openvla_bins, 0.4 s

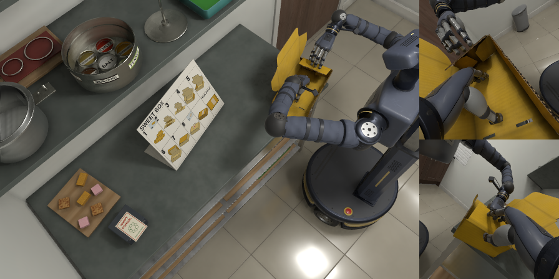R 548 -384 1816, -17 75 64, -51 48 -71, 49, tips 15 39 125, 30 103 125, 6 104 124, -13 107 121, -29 103 103. L 457 -236 1824, 12 44 89, -52 79 -32, 96, tips 16 8 122, 21 -105 124, 4 -106 125, -12 -106 122, -28 -104 102. Base. Camera 2392, -9 -45 -89

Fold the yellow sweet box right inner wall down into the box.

128 134 136 143 136 123 134 128 128 128 128 128 128 122 129 130 128 128 128 128 128 128 128 128 128 128 128 128 255 128 128 128 128 128 128 128 128 128 128 128 128 128 128 128 128 128 128
